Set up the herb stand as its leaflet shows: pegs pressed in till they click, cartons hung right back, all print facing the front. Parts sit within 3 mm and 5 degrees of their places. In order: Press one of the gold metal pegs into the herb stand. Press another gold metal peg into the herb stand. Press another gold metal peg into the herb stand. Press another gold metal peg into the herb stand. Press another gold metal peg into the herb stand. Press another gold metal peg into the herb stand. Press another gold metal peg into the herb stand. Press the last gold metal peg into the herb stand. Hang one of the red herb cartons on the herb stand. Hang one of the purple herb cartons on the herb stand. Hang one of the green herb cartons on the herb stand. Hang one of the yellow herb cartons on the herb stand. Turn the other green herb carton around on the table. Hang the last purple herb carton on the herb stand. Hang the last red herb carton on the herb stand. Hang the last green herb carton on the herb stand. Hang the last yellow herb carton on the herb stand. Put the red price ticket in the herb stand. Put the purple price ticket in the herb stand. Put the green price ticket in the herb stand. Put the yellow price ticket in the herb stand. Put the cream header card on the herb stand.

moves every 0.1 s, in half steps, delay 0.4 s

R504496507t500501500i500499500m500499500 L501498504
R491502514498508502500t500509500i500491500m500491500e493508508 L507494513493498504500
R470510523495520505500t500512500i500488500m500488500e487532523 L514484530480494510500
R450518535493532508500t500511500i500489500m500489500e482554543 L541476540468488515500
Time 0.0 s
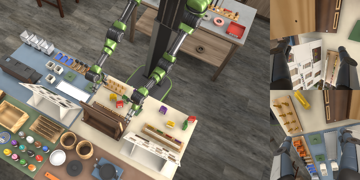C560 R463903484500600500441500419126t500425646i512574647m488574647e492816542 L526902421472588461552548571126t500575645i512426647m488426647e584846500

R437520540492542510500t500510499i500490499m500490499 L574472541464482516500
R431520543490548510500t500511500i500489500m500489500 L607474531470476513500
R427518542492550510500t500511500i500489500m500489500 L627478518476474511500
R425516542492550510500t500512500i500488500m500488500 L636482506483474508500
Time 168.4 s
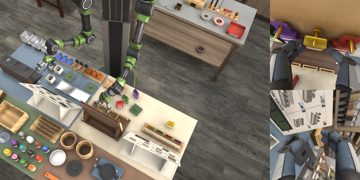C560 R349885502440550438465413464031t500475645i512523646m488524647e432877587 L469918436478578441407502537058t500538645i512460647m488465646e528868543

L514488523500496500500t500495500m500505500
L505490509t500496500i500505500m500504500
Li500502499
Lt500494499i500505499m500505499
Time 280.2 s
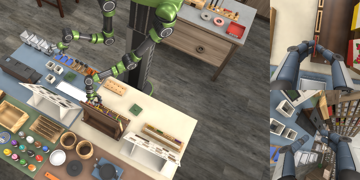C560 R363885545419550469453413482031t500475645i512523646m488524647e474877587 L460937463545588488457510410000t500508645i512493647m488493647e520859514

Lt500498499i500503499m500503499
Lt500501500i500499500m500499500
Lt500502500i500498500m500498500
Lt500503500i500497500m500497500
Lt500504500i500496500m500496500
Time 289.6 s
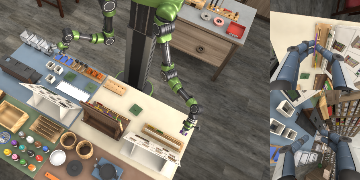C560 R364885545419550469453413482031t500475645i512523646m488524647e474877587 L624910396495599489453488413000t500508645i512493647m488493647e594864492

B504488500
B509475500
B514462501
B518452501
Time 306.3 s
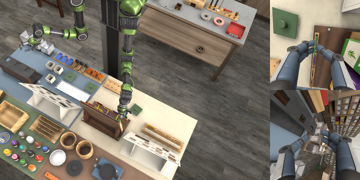C560 R307885553419550468453413482031t500475645i512523646m488524647e418877596 L513932435514599500452507412000t500508645i512493646m488493646e515877537

L501504499501500499500
L501508499
L501512499
L501512501500500497500
L501510501499500496500
L500510503494500491500
L497510503492500486500
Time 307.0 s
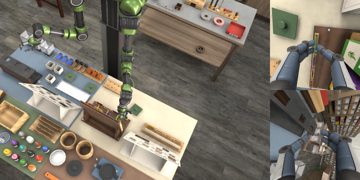C560 R307885553419550468453413482031t500475645i512523646m488524647e418877596 L513932434514599500452507412000t500508645i512493646m488493646e515877536

L494512506490500484500
L496512504492500486500
L496512504
L499512501
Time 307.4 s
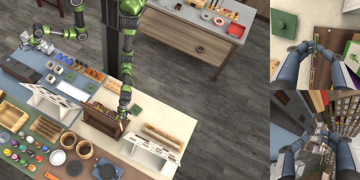C560 R307885553419550468453413482031t500475645i512523646m488524647e418877596 L513934434517599500453508412000t500508645i512493646m488493646e515877536

L500510503499500499500
hold
hold
hold
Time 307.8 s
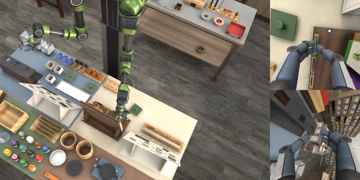C560 R307885553419550468453413482031t500475645i512523646m488524647e418877596 L513936434524597496453508412000t500508645i512493646m488493646e514877538

L501500501t500493497i500508496m500508497
Lt500497499i500503499m500503499
Lt500501500i500499500m500499500
Lt500502500i500498500m500498500
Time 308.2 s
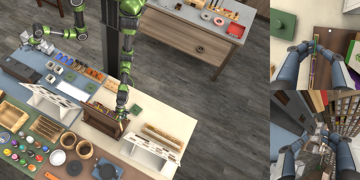C560 R307885553419550468453413482031t500475645i512523646m488524647e418877596 L513937434525597495453508412000t500508645i512493646m488493646e514877539

Lt500503500i500497500m500497500
Lt500504500i500496500m500496500
Lt500507500i500493500m500494500
Lt500505500m500494500
Lm500496500
hold
L501496501
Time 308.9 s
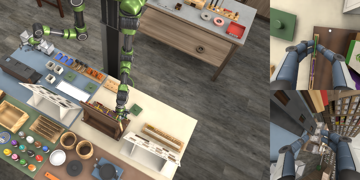C560 R307885553419550468453413482031t500475645i512523646m488524647e418877596 L513938434525597495453508412005t500512645i512490647m488490647e514877539

L501484501
L501466501
L508440506500500503500
L520424509498500507500
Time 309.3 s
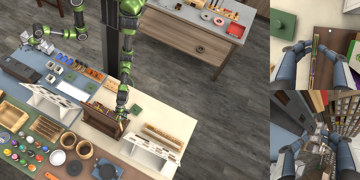C560 R307885553419550468453413482031t500475645i512523646m488524647e418877596 L513938434525597495453508412016t500517645i512484647m488484647e514877539

L557426501501500516500
L595444486502500525500
L626466466505500531500
L639484451507500533500
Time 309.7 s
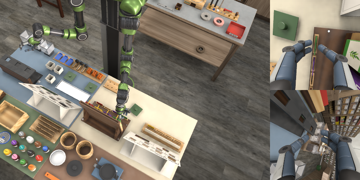C560 R307885553419550468453413482031t500475645i512523646m488524647e418877596 L513932435524597495453507412016t500517645i512484647m488484647e514877539

L644492441507500533500
L642492437504498533500
L642488437504498533500
L641488438504500533500
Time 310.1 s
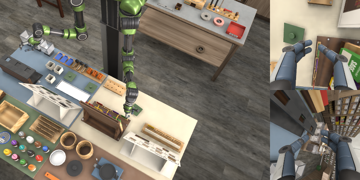C560 R307885553419550468453413482031t500475645i512523646m488524647e418877596 L527923433511599496453502412016t500517645i512484647m488484647e515877537

L637496443504500533500
L625510451504500533500
L590532466501500527500
L553548482501500518500
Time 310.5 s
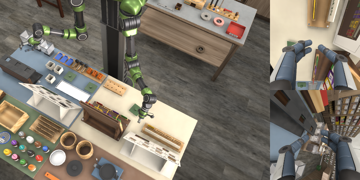C560 R307885553419550468453413482031t500475645i512523646m488524647e418877596 L549923423493600499453496412016t500517645i512484647m488484647e524874520

L520544495
L506528500
hold
hold
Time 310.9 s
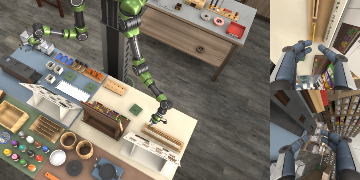C560 R308885553419550468453413482031t500475645i512523646m488524647e418877596 L567925415476597501454489412016t500517645i512484647m488484647e540864503

hold
hold
hold
hold
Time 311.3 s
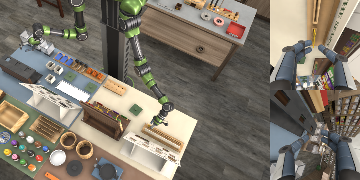C560 R307885553419550468453413482031t500475645i512523646m488524647e418877596 L568930415473596501454488412016t500517645i512484647m488484647e544861500

L496498504
hold
hold
hold
hold
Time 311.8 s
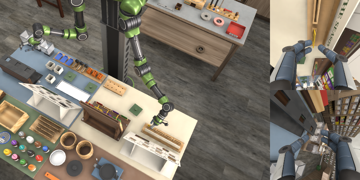C560 R307885553419550468453413482031t500475645i512523646m488524647e418877596 L568930415473596501454488412016t500517645i512484647m488484647e544861500

L499516504
L497534506501498501500
L497546506
L499542504
L500528503
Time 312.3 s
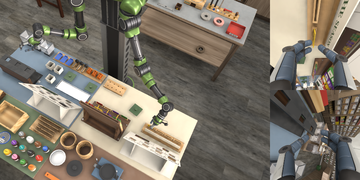C560 R307885553419550468453413482031t500475645i512523646m488524647e418877596 L568930415474596501454488412016t500517645i512484647m488484647e543862500

hold
hold
Lt500497500i500504500m500504500
Lt500496500i500505500m500505500
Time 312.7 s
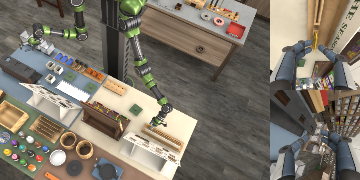C560 R307885553419550468453413482031t500475645i512523646m488524647e418877596 L567937415473596502455489411016t500517645i512484647m488484647e544861499

Li500505500m500505500
L499498501t500496500i500505500m500505500
Lt500496500i500505500m500505500
Lt500496500i500505500m500505500
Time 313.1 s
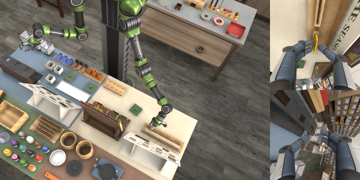C560 R307885553419550468453413482031t500475645i512523646m488524647e418877596 L568938415473596502455489411013t500515645i512486647m488486647e545860499

Lt500496500i500505500m500505500
Lt500498499i500502499m500502499
Lt500494497i500505497m500505497
Lt500489494i500508495m500509495
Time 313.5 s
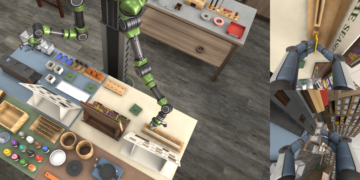C560 R307885553419550468453413482031t500475645i512523646m488524647e418877596 L567938415473596502455489411002t500511645i512491647m488492647e544860499

Lt500488494i500509495
Li500509496m500509496
L500494503
L500474503m500510496
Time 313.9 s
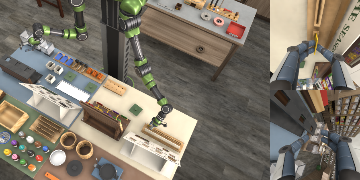C560 R307885553419550468453413482031t500475645i512523646m488524647e418877596 L567938415473596502455489411000t500510645i512493646m488493646e544860499

L497452503
L484432513501500501500
L466424525504502501500
L433432543506502503500
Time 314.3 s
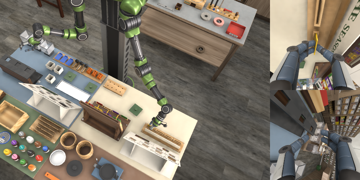C560 R307885553419550468453413482031t500475645i512523646m488524647e418877596 L567938415473596502455489411000t500509644i512493646m488493646e544860499

L403442555507502502500
L377460563508502503500
L366474566510502502500
L360484566510502502500
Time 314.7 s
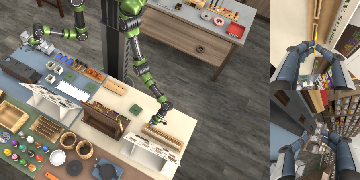C560 R307885553419550468453413482031t500475645i512523646m488524647e418877596 L565928417473596503455490411000t500508644i512493646m488493646e542863502

L360488566510504502500
L360488566510504502500
L362488565510504504500
L362486565510502504500
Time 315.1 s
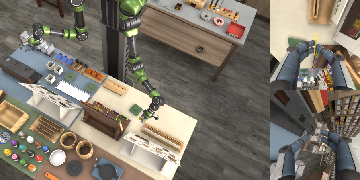C560 R307885553419550469453413482031t500475645i512523646m488524647e418877596 L546922426472596507454493411000t500508644i512493646m488493646e531870513

L362484565510502504500
L362482565508502503500
L362484565508502503500
L363492563508502503500
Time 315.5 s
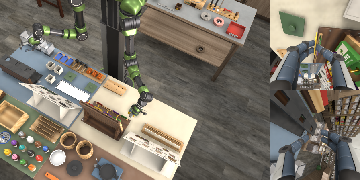C560 R307885553419550468453413482031t500475645i512523646m488524647e418877596 L524920436472595512453497412000t500508644i512493646m488493646e521875525

L366502560508502503500t500491496m500510495
L378526549507502502500
L398550535507502502500
L430566517506502500500
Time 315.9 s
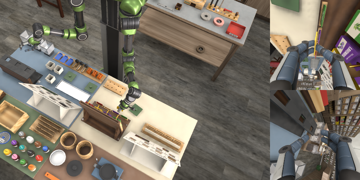C560 R307885553419550468453413482031t500475645i512523646m488524647e418877596 L502918445471594517452501412000t500508644i512493646m488493646e516876535

L462572507
L484554501
L496534501500500500500
hold
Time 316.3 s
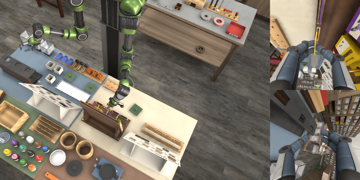C560 R307885553419550468453413482031t500475645i512523646m488524647e418877596 L482922452471593522451505413000t500508644i512493646m488494646e515877541

hold
L501500501
hold
hold
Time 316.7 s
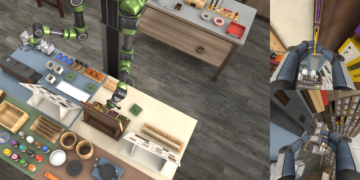C560 R307885553419550468453413482031t500475645i512523646m488524647e418877596 L479931452471593523450506413000t500508644i512493646m488494646e514877541

hold
hold
L503498500
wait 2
L504502501501502501500
L504506501503506500500
L504510501506506500500
L501512501
L501514501
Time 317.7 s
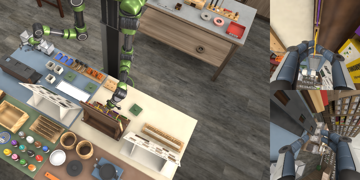C560 R307885553419550468453413482031t500475645i512523646m488524647e418877596 L479931452471593523450506413000t500508644i512493646m488494646e514877541

L503514503499502499500
L501512501496502493500
L499510504492500486500
L496510504490500484500
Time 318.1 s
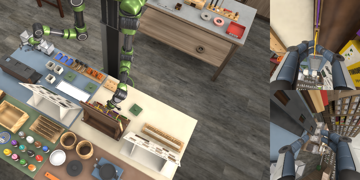C560 R307885553419550468453413482031t500475645i512523646m488524647e418877596 L480932452472593526448508415000t500508644i512493646m488494646e514877539

L496510504490500484500
L497512503492500489500
L499514501
L500512503
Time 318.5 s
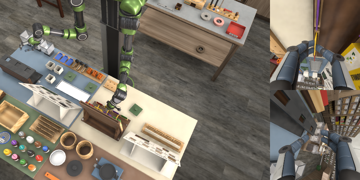C560 R307885553419550468453413482031t500475645i512523646m488524647e418877596 L480934453475594525448508415000t500508644i512493646m488494646e514877539

hold
hold
hold
L501500501t500493497i500507497m500508496
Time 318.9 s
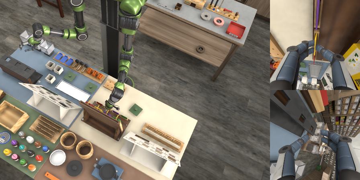C560 R307885553419550468453413482031t500475645i512523646m488524647e418877596 L479936453482596520448508415000t500508644i512493646m488494646e514877541

Lt500498499i500502499m500503499
Lt500501500i500499500m500499500
Lt500502500i500498500m500498500
Lt500503500i500497500m500497500
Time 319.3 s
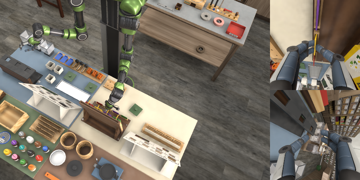C560 R307885553419550468453413482031t500475645i512523646m488524647e418877596 L479937453482596520448508415000t500508644i512493646m488494646e514877542

Lt500504500i500496500m500496500
Lt500506501i500494500m500493500
Lt500504501
Li500496500
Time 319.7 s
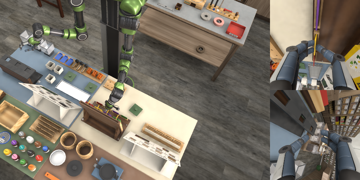C560 R307885553419550468453413482031t500475645i512523646m488524647e418877596 L479937453482596520448508415002t500511644i512491646m488492646e514877542

Lt500501500
L501496501t500501500
L501484501
L504468501
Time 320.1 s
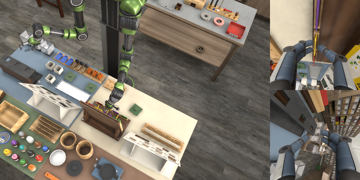C560 R307885553419550468453413482031t500475645i512523646m488524647e418877596 L479938453482596520448508415013t500516645i512486646m488486646e514877542

L510444502499500499500
L523426500497500497500
L551422489492500491500
L584430477487500487500
L609448461485500481500
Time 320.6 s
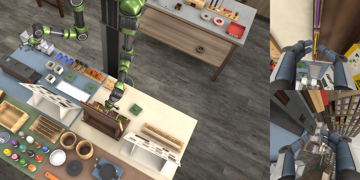C560 R307885553419550468453413482031t500475645i512523646m488524647e418877596 L479936453482596520448508415015t500517645i512484646m488485646e515877542

L622466448485500481500
L625480437486500480500
L627488432486500480500
L625492428486500480500
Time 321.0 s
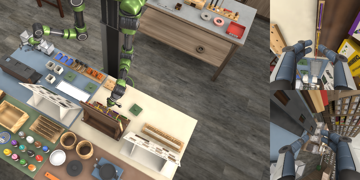C560 R307885553419550468453413482031t500475645i512523646m488524647e418877596 L485925452485598516449507414015t500517645i512484646m488485646e515877543

L625494428486500480500
L626494425486498480500
L623492423486498480500
L620490420486498480500
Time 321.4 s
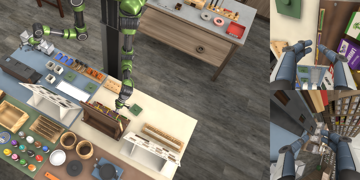C560 R307885553419550468453413482031t500475645i512523646m488524647e418877596 L505920443495600509449505414015t500517645i512484646m488485646e515877538

L619488418486500480500
L619486415486500480500
L617486414486500483500
L614484414486498483500
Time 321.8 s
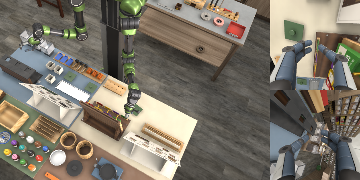C560 R307885553419550468453413482031t500475645i512523646m488524647e418877596 L525920431506600502450504413015t500517645i512484646m488485646e517876530

L613482415486498483500
L614480417485498481500
L619480418485500481500
L620482422486500480500
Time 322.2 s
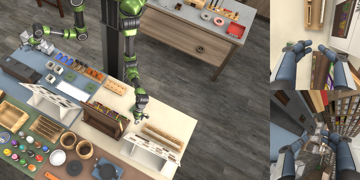C560 R307885553419550468453413482031t500475645i512523646m488524647e418877596 L544918417516599495451503413015t500517645i512484646m488485646e521873518

L621488427486500480500
L615502435485500479500
L604518443483500477500
L575536463486500480500
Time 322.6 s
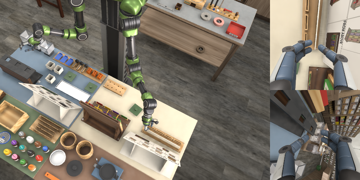C560 R307885553419550468453413482031t500475645i512523646m488524647e418877596 L563915404525596488452502412015t500517645i512484646m488485646e528869507

L543548481
L517542495493500493500
L503528500
hold
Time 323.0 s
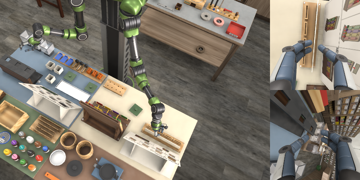C560 R307885553419550468453413482031t500475645i512523646m488524647e418877596 L582915393535592481452501412015t500517645i512484646m488485646e535863497

hold
hold
hold
hold
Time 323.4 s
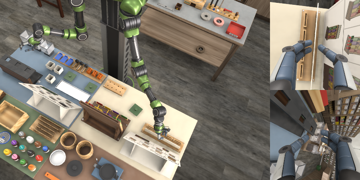C560 R307885553419550468453413482031t500475645i512523646m488524647e418877596 L588922390541589478452500412015t500517645i512484646m488485646e537861495

hold
L499498504
L497496506
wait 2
L499498501
hold
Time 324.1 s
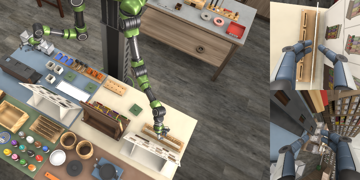C560 R307885553419550468453413482031t500475645i512523646m488524647e418877596 L587922390541588477452499412015t500517645i512484646m488485646e537861496

hold
L500510503
L499522504
L497540506
L499548504
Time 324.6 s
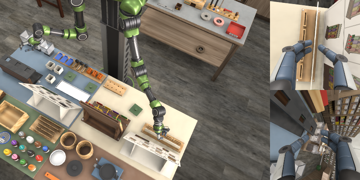C560 R307885553419550468453413482031t500475645i512523646m488524647e418877596 L587922390541588477452499412015t500517645i512484646m488485646e536861496

L499544504
L500532503
hold
L500506503
